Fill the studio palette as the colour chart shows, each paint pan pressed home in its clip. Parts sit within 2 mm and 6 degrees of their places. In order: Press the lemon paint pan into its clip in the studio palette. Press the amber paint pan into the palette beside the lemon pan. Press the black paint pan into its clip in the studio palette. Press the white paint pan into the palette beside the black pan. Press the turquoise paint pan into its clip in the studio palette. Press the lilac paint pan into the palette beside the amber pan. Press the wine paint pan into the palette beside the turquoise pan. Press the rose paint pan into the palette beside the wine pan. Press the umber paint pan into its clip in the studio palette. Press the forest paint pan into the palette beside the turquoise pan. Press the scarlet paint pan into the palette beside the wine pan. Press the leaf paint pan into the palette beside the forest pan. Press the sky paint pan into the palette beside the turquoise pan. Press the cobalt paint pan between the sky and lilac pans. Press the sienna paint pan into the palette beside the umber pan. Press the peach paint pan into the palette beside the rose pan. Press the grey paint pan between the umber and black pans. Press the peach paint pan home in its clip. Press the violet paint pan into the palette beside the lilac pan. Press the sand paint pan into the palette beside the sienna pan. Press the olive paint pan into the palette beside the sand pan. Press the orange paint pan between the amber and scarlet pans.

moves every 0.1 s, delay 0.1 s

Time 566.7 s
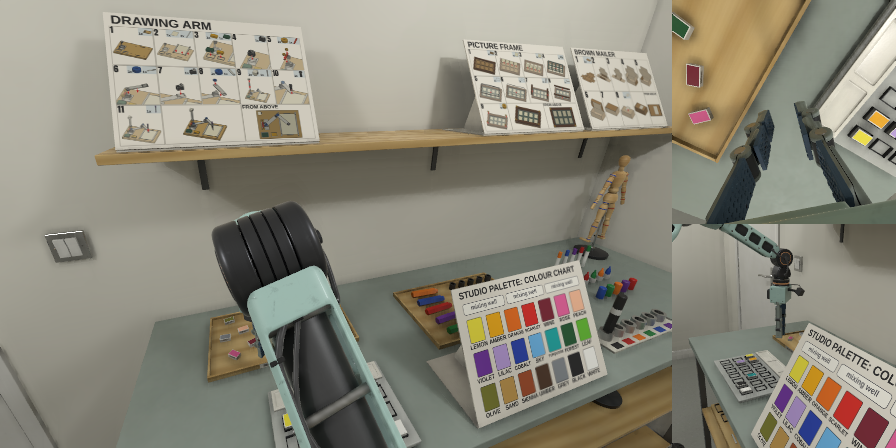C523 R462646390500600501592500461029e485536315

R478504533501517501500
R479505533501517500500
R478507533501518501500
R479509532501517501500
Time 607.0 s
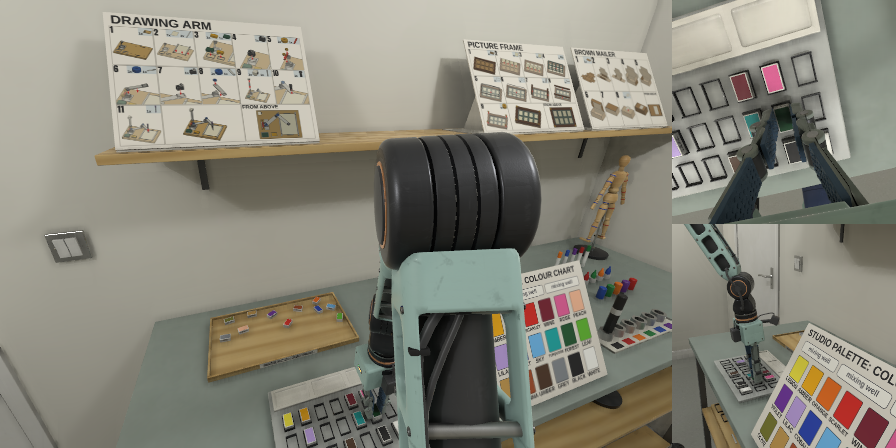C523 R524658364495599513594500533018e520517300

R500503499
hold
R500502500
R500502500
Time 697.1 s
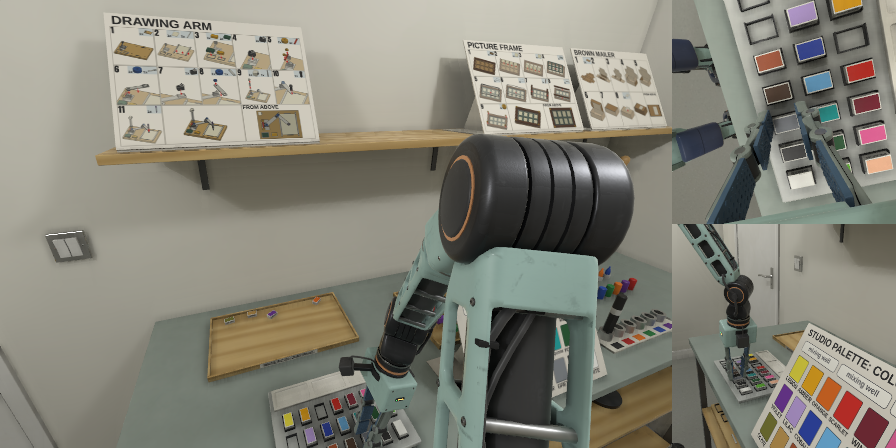C523 R515658349478597491466501594029e533517301

R501500501
hold
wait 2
R501500501500500500515
R501500501500500500505
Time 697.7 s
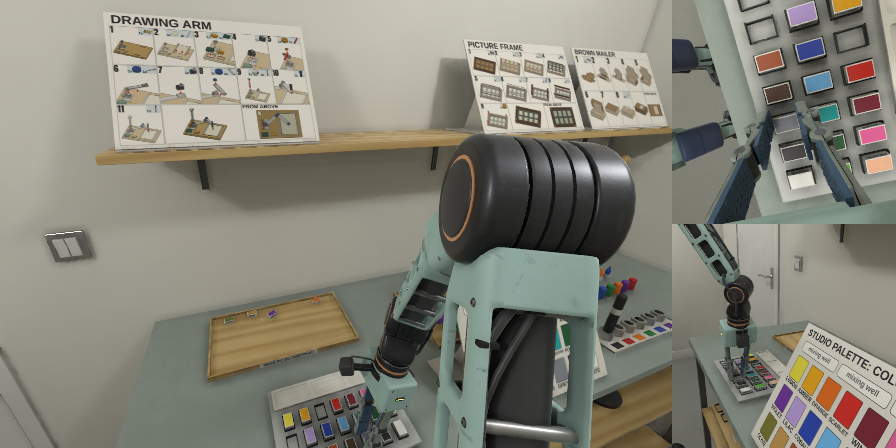C523 R515658349478597491466501594029e533517301

hold
hold
hold
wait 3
R500494501
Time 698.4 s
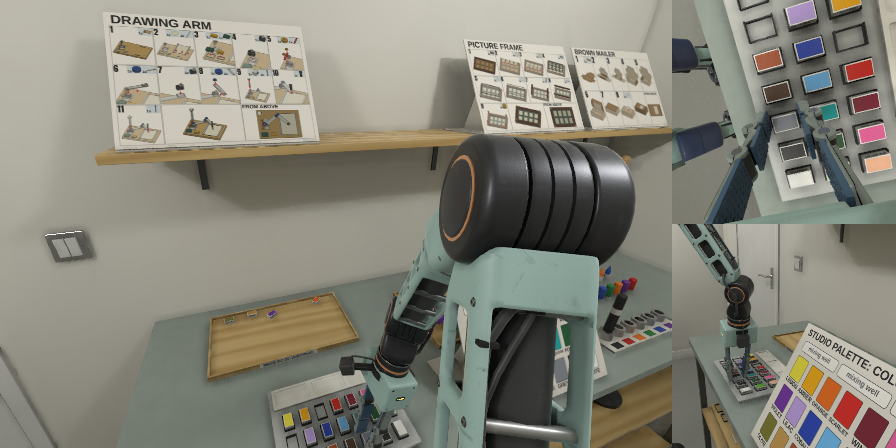C523 R515658349478597491466501594034e533517301

R501488502500501499487
R503485508501504498500
R505485516501508496466
R508488522500512494500
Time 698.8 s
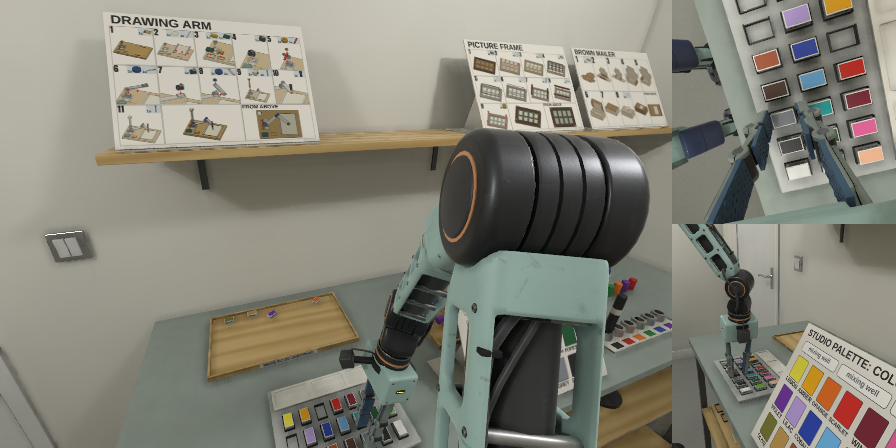C523 R516654351479597493469501595028e532516298

R510491527500515494500
R511495529500516494500
R511498529500515493500
R510501530501515492500
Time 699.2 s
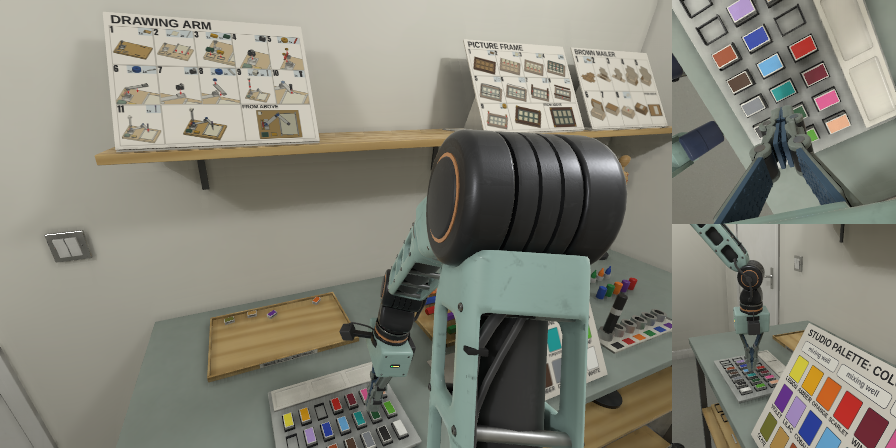C523 R520650362486599496490503599000e530517300

R510504529501515493500
R510508525501514494500
R509512521501511495500
R505514513501506497500
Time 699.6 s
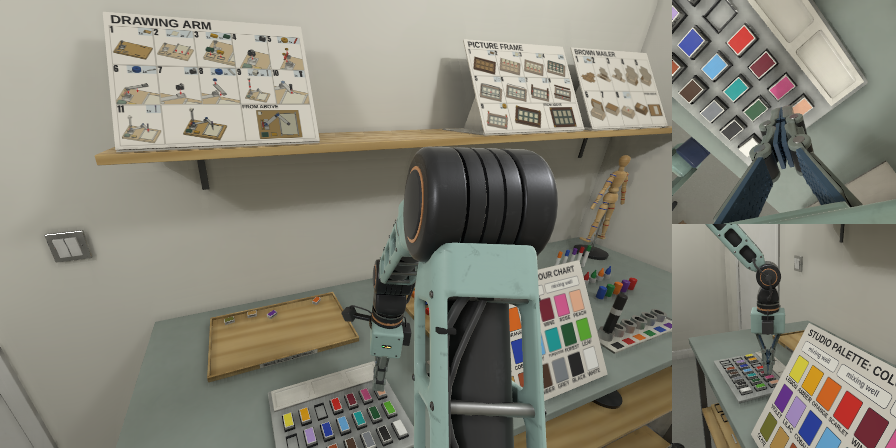C523 R525652375496600498512502599000e527520308

R502513505
R501508501
R501506500500500499500
R500505500
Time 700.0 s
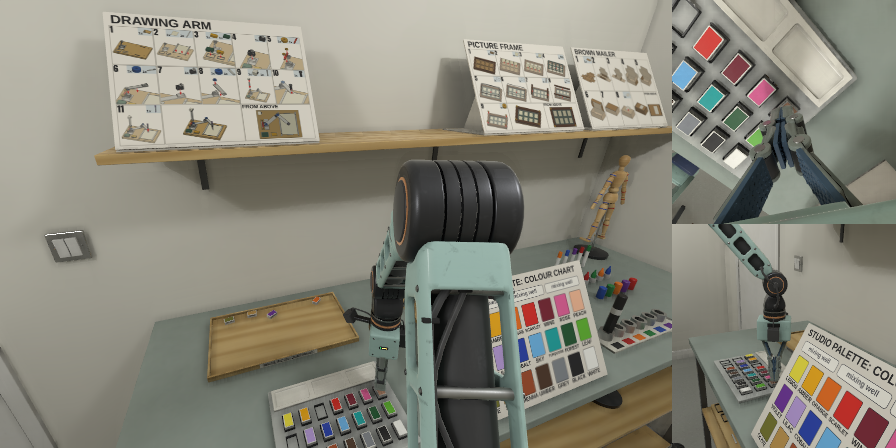C523 R527657378499600499518501598000e526523313

R499504500
R500503500
R500503500e497501502
R500504500e497501502
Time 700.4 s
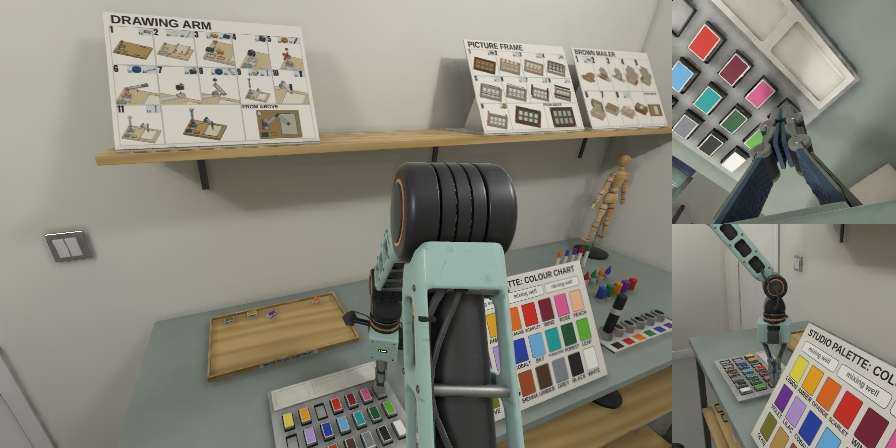C523 R527659379499600499518501598000e526524314

R500504500e499501502
Re500501502
hold
R500502500
R500499500
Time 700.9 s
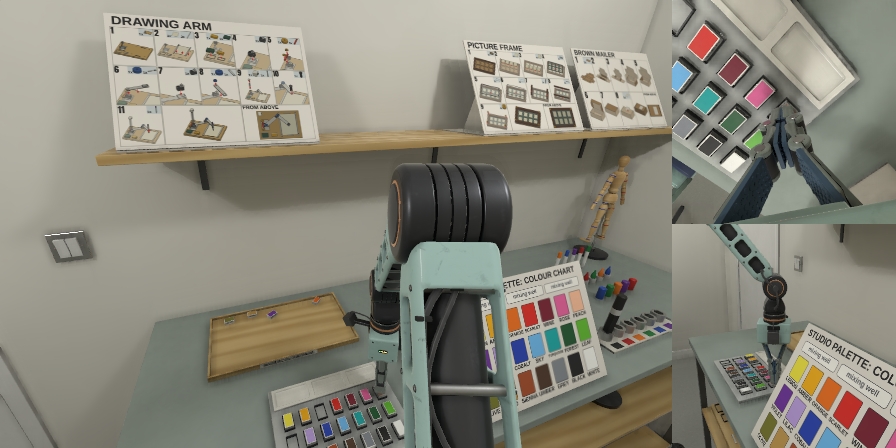C523 R527659379499600499518501598000e525524315

R499496501
R499493501
R499491500
R500491500
